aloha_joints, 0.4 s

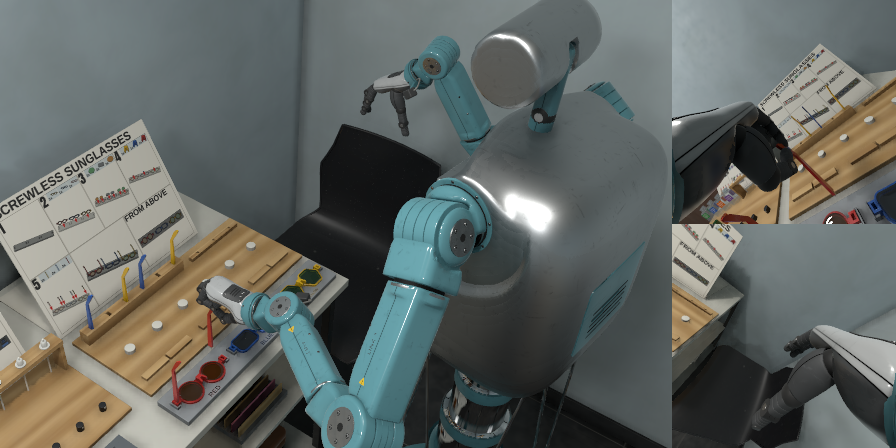R joints 34 10 -12 119 9 -111 16, 485 -201 309, 0 0 -100, 100 0 0, 96, tips 15 -12 123, 21 106 124, 4 106 125. L joints -21 43 -7 121 -25 -41 69, 417 364 157, 50 10 -86, -84 -19 -51, 0, tips 18 -35 106, 19 -54 108, 7 -45 63. Torso joints 426. Base. Camera -411 990 1264, 49 -58 -65, -72 -69 7
[-0.375, 0.743, -0.115, 2.120, -0.439, -0.712, 1.206, 0.00, 0.018, -0.035, 0.106, 0.019, -0.054, 0.108, 0.007, -0.045, 0.063, 0.601, 0.171, -0.202, 2.078, 0.159, -1.944, 0.279, 1.00, 0.015, -0.012, 0.123, 0.021, 0.106, 0.124, 0.004, 0.106, 0.125, 0.426, 0.000, 0.000, 0.000]

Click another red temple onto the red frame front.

[-0.451, 0.682, -0.102, 2.141, -0.528, -0.685, 1.221, 0.00, 0.019, -0.039, 0.105, 0.020, -0.050, 0.106, 0.007, -0.045, 0.063, 0.601, 0.171, -0.203, 2.079, 0.158, -1.945, 0.279, 1.00, 0.015, -0.012, 0.123, 0.021, 0.106, 0.124, 0.004, 0.106, 0.125, 0.426, 0.000, 0.000, 0.000]
